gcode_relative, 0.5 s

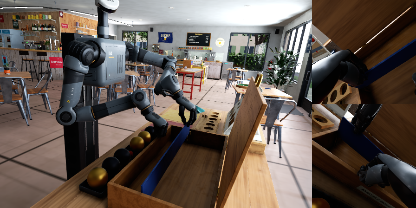R 443 -155 87, 1 2 -100, 99 -12 1, 0, tips 37 64 102, 25 43 64, 6 40 65, -13 37 60. L 554 -63 151, 2 0 -100, -99 12 -2, 0, tips 15 -43 122, 24 -58 126, 6 -59 126, -14 -59 121. Base. Camera 658 -1014 495, -26 93 -26, 96 29 6

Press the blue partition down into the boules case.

T1 G91 G1 X-0.1 Y-0.5 Z0.1
T2 G91 G1 X18.8 Y-3.7 Z-6.5 A0.0 B0.0 C0.0 S0.2
M100 (base) -0.3 0.0 0.0
